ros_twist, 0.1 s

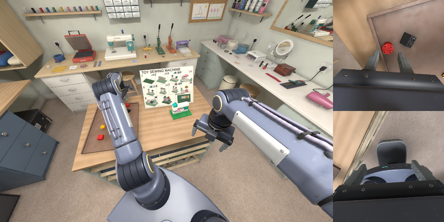R 307 28 262, 0 0 -100, 0 -100 0, 110. L 384 691 64, 0 0 -100, -91 -42 0, 45. Base. Camera 36 47 691, 54 37 -75, 57 -82 0

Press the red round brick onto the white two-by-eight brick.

right_twist: {linear: {x: 0.000, y: 0.000, z: 0.000}, angular: {x: 0.00, y: 0.00, z: 0.00}}
right_gripper: {position: 0.110}
left_twist: {linear: {x: 0.013, y: -0.006, z: -0.032}, angular: {x: -0.01, y: 0.00, z: -0.05}}
left_gripper: {position: 0.045}
cmd_vel: {linear: {x: 0.000, y: 0.000}, angular: {z: 0.00}}
